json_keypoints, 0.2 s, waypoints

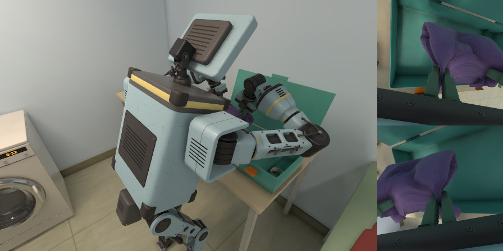R 436 -52 1062, 19 31 -93, 6 -95 -31, 7. L 431 86 1065, 20 -31 -93, -7 -95 30, 8. Base. Camera -300 -551 1547, 51 67 -55, 79 -62 -2
{"right": {"points": [413.0, -89.7, 1173.6, 435.0, -39.2, 1066.2, 436.7, -65.1, 1057.8]}, "left": {"points": [406.7, 123.5, 1175.9, 430.2, 72.9, 1068.8, 432.2, 99.2, 1060.4]}, "base": [0.0, 0.0, 0.000]}

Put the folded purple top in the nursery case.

{"right": {"points": [412.8, -89.0, 1174.0, 434.9, -39.3, 1066.2, 436.5, -64.0, 1058.3]}, "left": {"points": [406.5, 124.6, 1176.1, 430.1, 75.4, 1068.5, 431.9, 98.6, 1061.1]}, "base": [1.8, -16.5, 0.002]}
